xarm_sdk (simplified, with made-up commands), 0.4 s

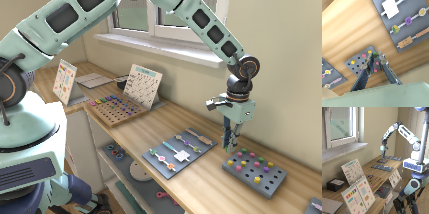R 605 -104 854, 2 0 -100, -1 100 0, 14. Base. Camera 204 -481 1281, 33 82 -48, 92 -38 -2
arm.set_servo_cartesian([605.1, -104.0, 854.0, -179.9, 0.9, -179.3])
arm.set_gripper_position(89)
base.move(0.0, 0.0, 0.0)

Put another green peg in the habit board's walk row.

arm.set_servo_cartesian([554.8, -17.5, 853.7, -180.2, 0.4, -168.5])
arm.set_gripper_position(52)
base.move(-0.1, 0.0, 0.0)
